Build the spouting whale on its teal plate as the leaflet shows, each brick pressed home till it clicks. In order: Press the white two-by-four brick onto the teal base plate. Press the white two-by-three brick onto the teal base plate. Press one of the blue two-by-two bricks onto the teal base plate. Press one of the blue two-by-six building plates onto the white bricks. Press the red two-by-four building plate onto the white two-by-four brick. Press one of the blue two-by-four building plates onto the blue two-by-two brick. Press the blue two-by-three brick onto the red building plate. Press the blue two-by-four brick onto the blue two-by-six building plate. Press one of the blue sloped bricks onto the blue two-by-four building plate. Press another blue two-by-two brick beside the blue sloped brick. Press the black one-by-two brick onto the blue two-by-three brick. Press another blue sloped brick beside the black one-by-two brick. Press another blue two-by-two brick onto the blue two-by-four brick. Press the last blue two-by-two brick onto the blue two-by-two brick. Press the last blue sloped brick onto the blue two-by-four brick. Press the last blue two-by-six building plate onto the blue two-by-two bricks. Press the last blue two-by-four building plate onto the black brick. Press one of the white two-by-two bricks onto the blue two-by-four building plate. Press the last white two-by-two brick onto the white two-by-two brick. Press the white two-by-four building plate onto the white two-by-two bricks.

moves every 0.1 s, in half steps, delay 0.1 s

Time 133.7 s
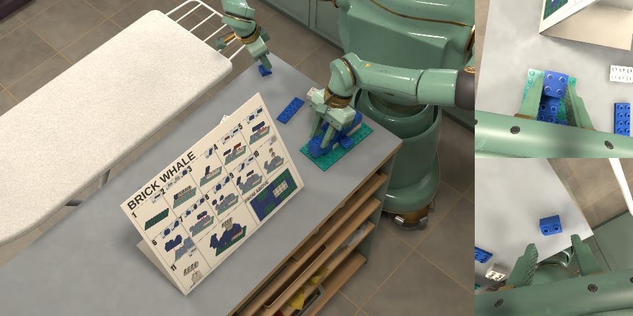C556 R492826546529595512463500593048e467777611 L525820468469591472434500575030e603749448

L500500498
L498502498500500498500
hold
L502504500
L502506502
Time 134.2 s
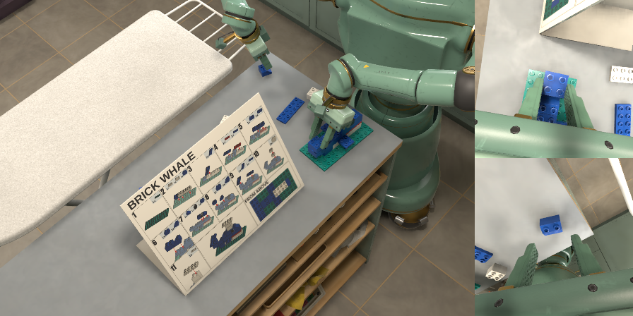C556 R492826546529595512463500593048e467777611 L525820467470591472434501575030e602749449

L502510502
L502514502
L502518502
hold
hold
L502506502
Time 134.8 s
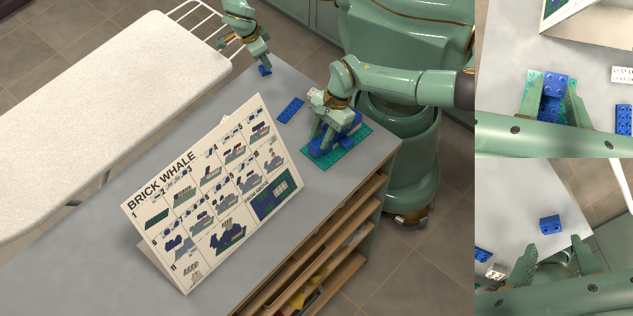C556 R492826546529595512463500593048e467777611 L525821467469591471434501575030e602750448

L502500500
hold
L502498502500500500518
L502498502500500500500
hold
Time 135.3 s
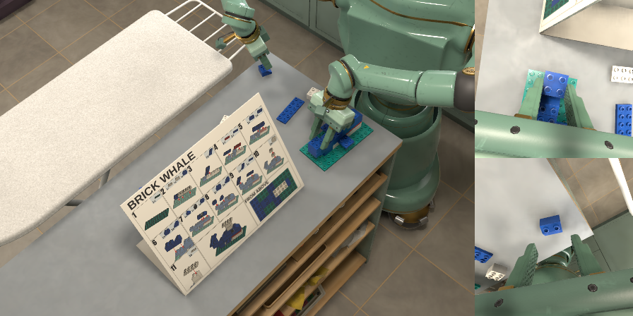C556 R492826546529595512463500593048e467777611 L525821467469591472434501575036e602750448

L500500500
hold
hold
hold
R498520500 L500474500
R498538500 L504450496
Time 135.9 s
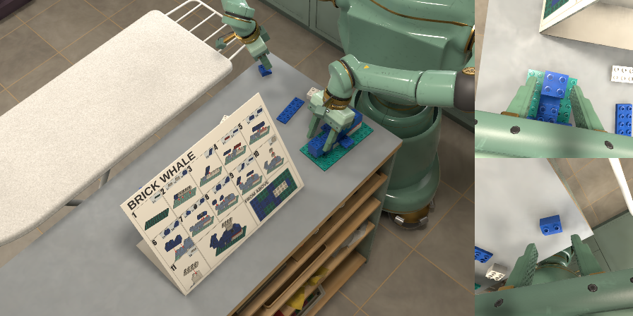C556 R492828546529595512463500593048e467778611 L525818467469591472434501575048e603749449

R500538500 L519440483504500496500
R500530500 L536442466509500490500
R500518500 L555460443513500487500
R500506500498500500460 L570482428515500483500
R500500498498502500460 L577502422517500481500
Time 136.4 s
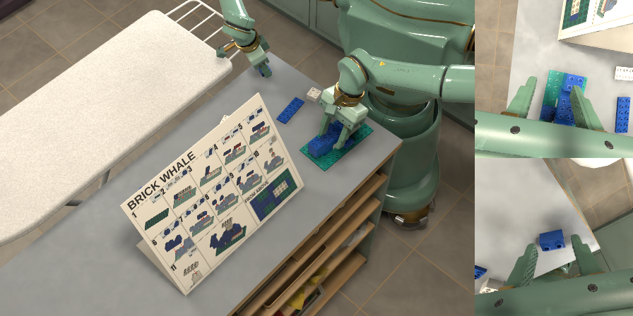C556 R491835546529595512463500593047e467778611 L534807458476595479434500575048e613744446

R502500500500500500466 L579516422517500481500
L579526422515498481500
L576532424515498481500
L572538428515500481500
L564540437513500483500
